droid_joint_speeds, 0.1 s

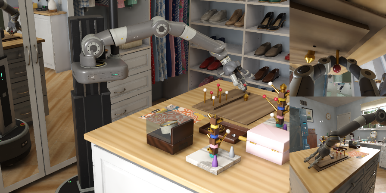R joints -82 71 6 48 -65 48 -25, 268 852 57, 49 41 -77, -63 77 0, 3, tips 0 -16 176, 30 120 161, 0 11 178, -30 122 160. Torso joints 850. Base. Camera 2210 -429 823, -89 30 -34, 33 95 -2

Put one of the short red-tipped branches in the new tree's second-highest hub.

[0.01, -0.09, 0.01, 0.04, 0.02, 0.04, -0.05, 1.00, 0.000, 0.000, 0.000, 0.000, -0.031, 0.024, 0.000, 0.000, 0.000, 0.000, -0.041, 0.032, 0.000, 0.000, 0.000, 0.00]
